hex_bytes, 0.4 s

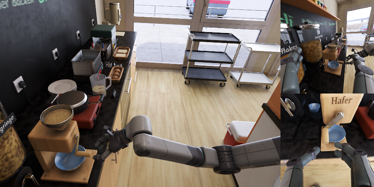R -157 625 460, -75 66 4, 6 0 100, 37, tips 0 -28 146, 12 26 147, -12 26 147. L -229 362 136, -33 7 94, 94 15 32, 126, tips 0 75 145, 12 -74 147, -12 -74 147. Camera 1724, 2 58 82, 100 -3 0

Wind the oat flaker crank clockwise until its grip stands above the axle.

7EB7EF89F800800800C818008488038007B97FD8007B97FD800800800800800800000800800800800800800800800800
